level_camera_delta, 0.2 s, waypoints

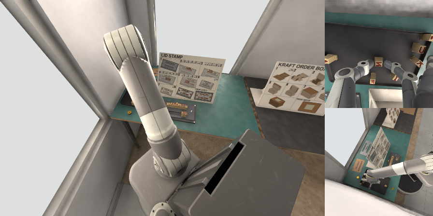R -177 637 669, 0 100 0, 20 0 98, 27, tips 0 -27 176, 30 124 157, 0 24 178, -30 124 157. Base. Head -42 54. Camera 678, 0 81 59, 100 0 0

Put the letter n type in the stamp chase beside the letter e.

R500500500500500500494t500505500i500500500m500495500r500499501 B500500500 E502500
